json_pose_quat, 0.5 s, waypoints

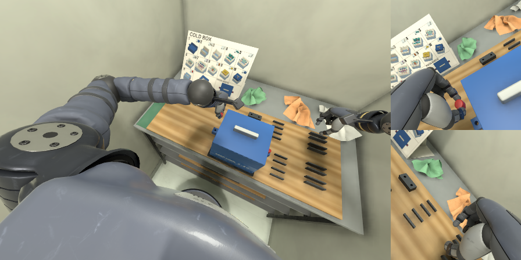R 594 -288 206, 0 0 -100, 94 35 0, 17, tips 15 24 124, 15 70 126, 6 43 74, -10 40 66, -21 39 60. L 470 95 215, 1 -17 -99, -100 2 -1, 5, tips 15 -32 124, 16 -58 126, 6 -45 62, -10 -42 56, -22 -42 51. Base. Camera 108 31 684, 44 23 -87, 45 -89 0
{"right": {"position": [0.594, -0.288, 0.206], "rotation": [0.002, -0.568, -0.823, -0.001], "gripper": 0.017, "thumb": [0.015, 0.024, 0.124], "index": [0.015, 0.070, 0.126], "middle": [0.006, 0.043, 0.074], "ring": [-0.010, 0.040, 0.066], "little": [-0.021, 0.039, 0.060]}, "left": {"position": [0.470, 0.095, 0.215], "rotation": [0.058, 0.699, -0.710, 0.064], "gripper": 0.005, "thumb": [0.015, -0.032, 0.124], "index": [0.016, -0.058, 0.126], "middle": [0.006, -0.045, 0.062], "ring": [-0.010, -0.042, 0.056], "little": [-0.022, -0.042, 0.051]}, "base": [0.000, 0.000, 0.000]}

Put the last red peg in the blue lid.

{"right": {"position": [0.595, -0.289, 0.205], "rotation": [0.002, -0.572, -0.820, -0.002], "thumb": [0.015, 0.025, 0.124], "index": [0.015, 0.070, 0.125], "middle": [0.006, 0.044, 0.074]}, "left": {"position": [0.455, 0.105, 0.155], "rotation": [0.062, 0.696, -0.712, 0.061], "gripper": 0.000, "thumb": [0.017, -0.048, 0.119], "index": [0.018, -0.040, 0.119], "ring": [-0.010, -0.041, 0.057], "little": [-0.021, -0.040, 0.052]}}
